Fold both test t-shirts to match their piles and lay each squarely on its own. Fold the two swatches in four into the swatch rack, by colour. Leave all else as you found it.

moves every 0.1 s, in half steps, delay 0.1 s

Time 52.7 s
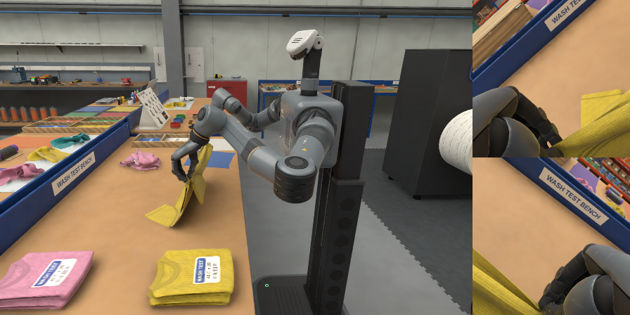C520 R466597570511599499401511502000t516548620i524554624m506559625r487551621e529592636 L463596475511599500599489497000t519456621i525441625m506444625r487449621e537568404

R521440499502500486500e461456504 L520442498499500485500
R521438501501500485500e468428519 L519440500500500487500
R521440501500500487500e479418527 L521440501500500487500
R519442500499500489500e486420523 L519442500500500487500
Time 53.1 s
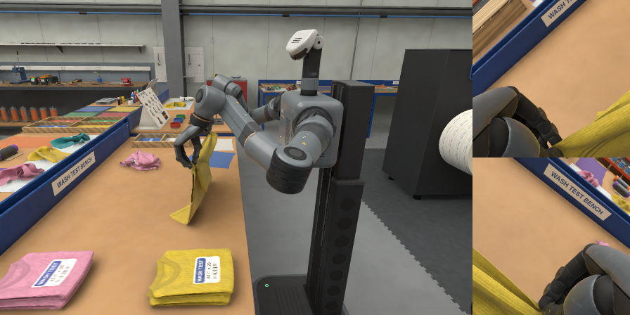C520 R471584570521598500402521502000t516548620i524554624m506559625r487551621e521584636 L468584475521598500598479497000t519456621i525441625m506444625r487449621e534562405

R519440500499500489500e491422520 L519442500499500489500e484466503
R517440499501500492500e494420517 L520442498498500493500e498450499
R517440499500500494500e499420515 L522442497500500494500e505446497
R517440499500500494500e506420513 L520442496500500494500e509444499
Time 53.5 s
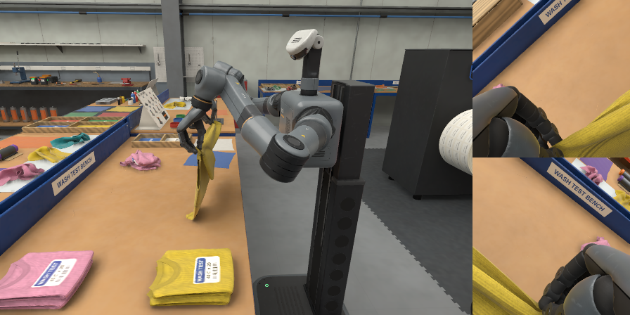C520 R476570569528596500404528502000t516548620i524554624m506559625r487551621e519563641 L473570475528596499596472497000t519456621i525441625m506444625r487449621e532552406

R516438501498500493500e511420510 L518442497500500494500e510438501
R516438501498500493500e515424507 L515442499500500494500e506452502
R512450502e513438504 L511452499e499464508
R506464500499500497500e512454502 L504464499499500496500e503470503
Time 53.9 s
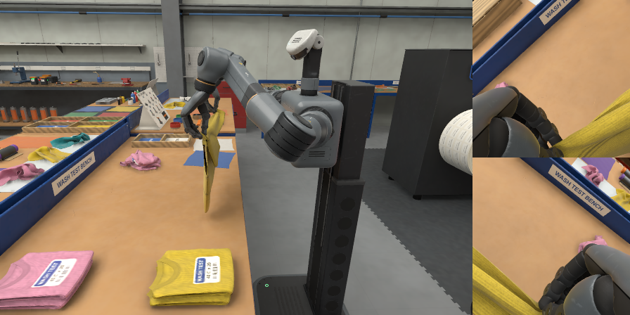C520 R480559569532595500405532502000t516548620i524554624m506559625r487551621e520550642 L477558474532595500595468497000t519456621i525441625m506444624r487449621e533543406

R503482499e508476501 L503482499e504480501
R502494501
hold
hold
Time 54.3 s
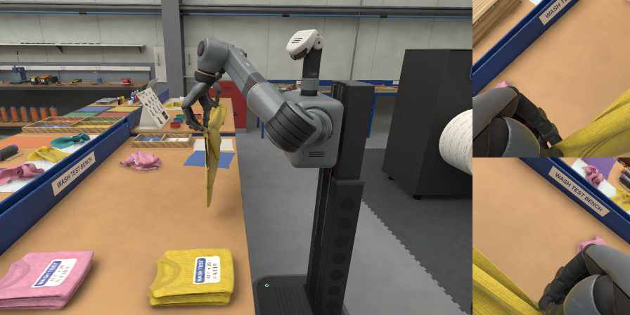C520 R481554569533594500406533501000t516548620i524554624m506559625r487551621e522544643 L478554474534594499594466497000t519456621i525441625m506444624r487449621e533538407

hold
hold
hold
hold
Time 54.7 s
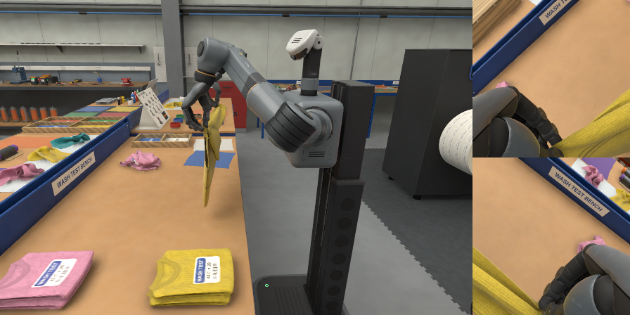C520 R481554569533594500406533501000t516548620i524554624m506559625r487551621e522544643 L478554474534594499594466497000t519456621i525441625m506444624r487449621e533538407

hold
hold
hold
hold
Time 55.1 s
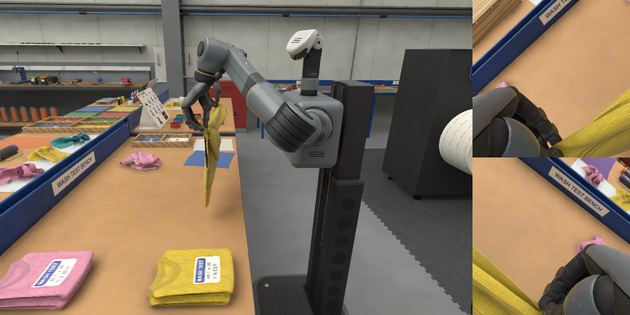C520 R481554569533594500406533501000t516548620i524554624m506559625r487551621e522544643 L478554474534594499594466497000t519456621i525441625m506444624r487449621e533538407

hold
hold
hold
hold
hold
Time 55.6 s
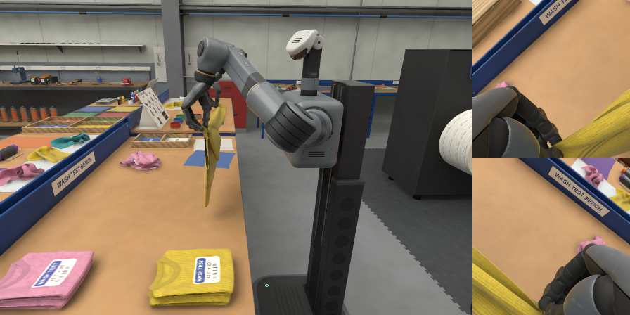C520 R481554569533594500406533501000t516548620i524554624m506559625r487551621e522544643 L478554474534594499594466497000t519456621i525441625m506444624r487449621e533538407

hold
R496512499e510490503 L496512499
R492526499e522484509 L494526500501500503500
R487542500501500503500e533482515 L489542501
R485554501501502504500e532486512 L485552499499500502500
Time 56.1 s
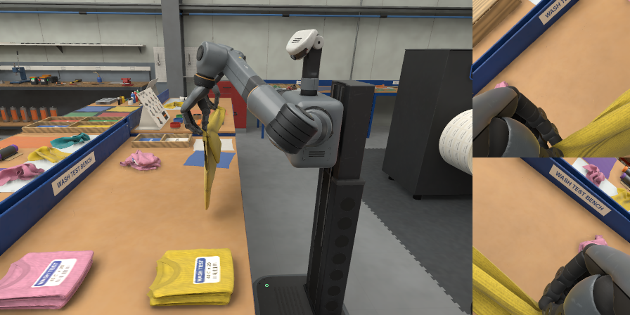C520 R479558569533594500406533502000t516548620i524554624m506559625r487551621e524542644 L477558475533594500594467497000t519456621i525441625m506444624r487449621e534539406

R482558503 L479556501499500504500
R478556503499500504500m500488495 L474554502501500504500
R474550502 L472550503501500504500
R470546503501500504500 L470548503
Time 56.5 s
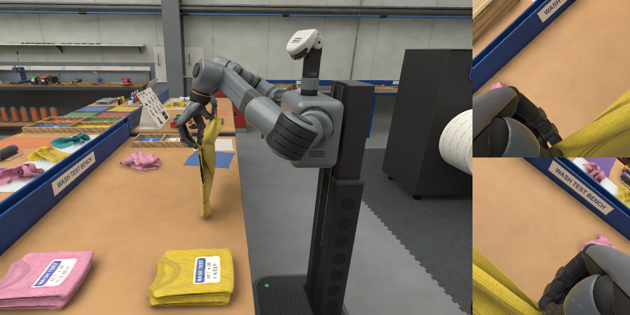C520 R475570570531595500405531502000t516548620i524554624m506558625r487551621e529542646 L472569475531595500595469497000t519456621i525441625m506444624r487449621e534543405

R463544503 L464544501499500502500
R458542501 L458540501501500504500
R453540502499500504500 L453540502501500504500
R451542503 L451540503
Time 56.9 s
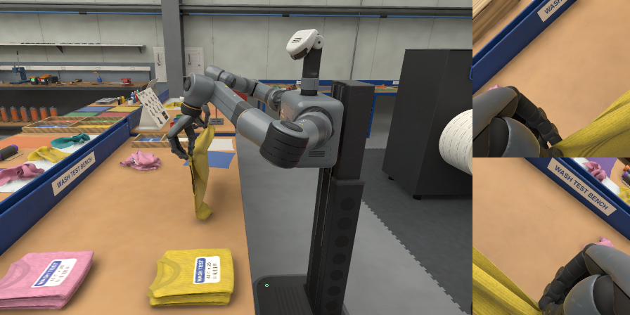C520 R466579570530596500404530502000t516548620i524554624m506558625r487551621e526547645 L463579475529596500596471497000t519456621i525441625m506444624r487449621e530548407

R451540503501500504500 L449536502499500504500
R449538502 L449536500
R449538502501500504500 L451534501501500504500
R449540502 L451534503501500504500
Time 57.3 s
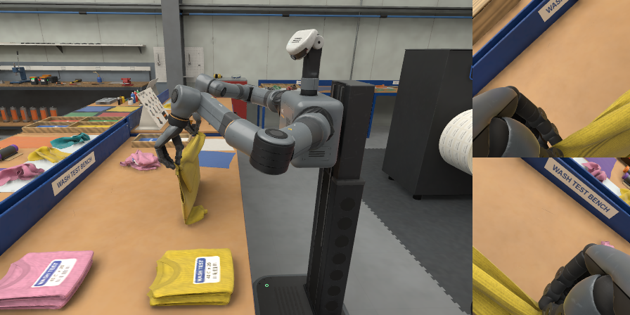C520 R454588571527596500404527502000t516548620i524554624m506558625r487551621e520555642 L451588476527596500596473497000t519456621i525441625m506444624r487449621e523555411

R453540502501500504500e478532484 L453538503501500504500
R455542502 L454540504
R456542505499500504500 L457540503e482516515
R456540505 L459540503501500504500
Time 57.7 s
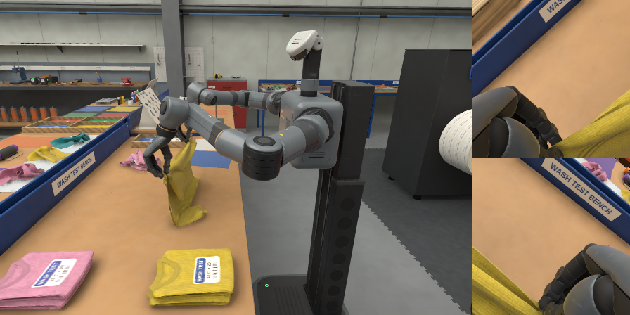C520 R445596571526597500403526502000t516548620i524554624m506558625r487551621e516560640 L442596477526597500597474497000t519456621i525441625m506444624r487449621e519559414

R456540505 L460542501
R457542503501500504500 L458544501
R456542500 L455542502499500504500
R458544501 L454542504
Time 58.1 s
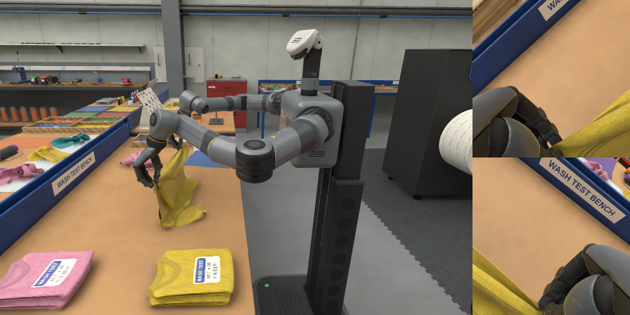C520 R435605572524597500403524502000t516548620i524554624m506558625r487551621e513564637 L432605477524597500597476496000t519456621i525441625m506444624r487449621e515563418

R455542502499500504500 L454542504501500504500
R455540502 L454542504
R456540500501500504500 L456542505501498504500
R456542500 L454542504
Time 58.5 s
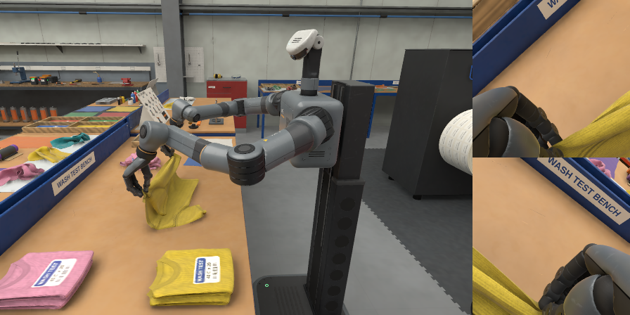C520 R425615572522597500403522502000t516548620i524554624m506558625r487551621e509569632 L422614478522597500597478496000t519456621i525441625m506444624r487449621e510567424

R456542500 L457542503
R455540502499500504500 L457540503499500504500
R455540502 L457540503
R459540503501502504500 L460540501501500504500
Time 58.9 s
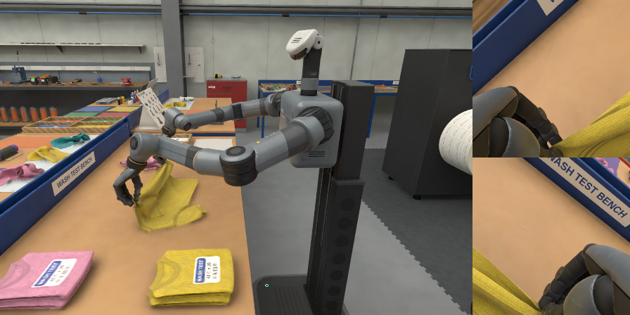C520 R415624572521598500402521502000t516548620i524554624m506558625r487551621e505573626 L412624479521598500598479497000t519456621i525441625m506444624r487449621e505571431

R459540503501502504500 L458540501501500504500
R456540505501500504500 L455538502501500504500
R454540504 L455540502501500504500
R455540502499500504500 L455540502
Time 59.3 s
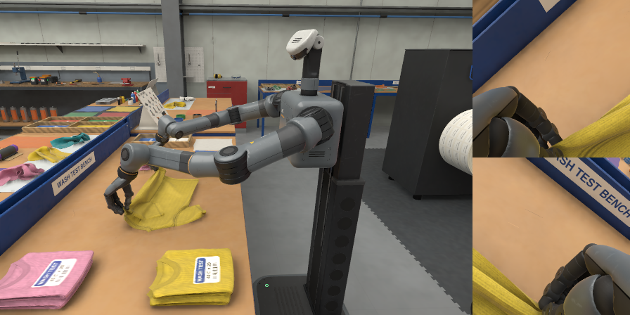C520 R406633573519598500402519502000t516548620i524554624m506558625r487551621e501577619 L403632479519598500598481497000t519456621i525441625m506444624r487449621e501574440

R455540502 L454540504
R455538502501500503500 L454538504
R461530502 L461532504
R474522502 L472522501
